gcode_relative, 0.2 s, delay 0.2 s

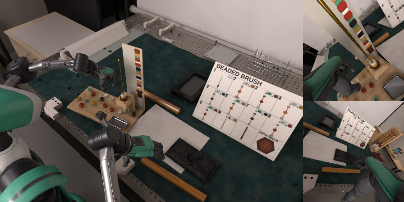R 383 -311 1033, 0 0 -100, 92 -38 0, 96, tips 15 -12 123, 21 106 124, 4 106 125, -13 107 122, -28 104 102. L 574 84 980, 0 0 -100, -100 -6 0, 23, tips 15 -20 124, 16 -72 125, 6 -44 74, -10 -40 66, -21 -39 59. Base. Camera 116 -598 1706, 52 47 -72, 66 -75 -1

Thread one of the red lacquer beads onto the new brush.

T2 G91 G1 X-1.7 Y1.5 Z-36.4 A0.0 B0.0 C1.6 S22.2
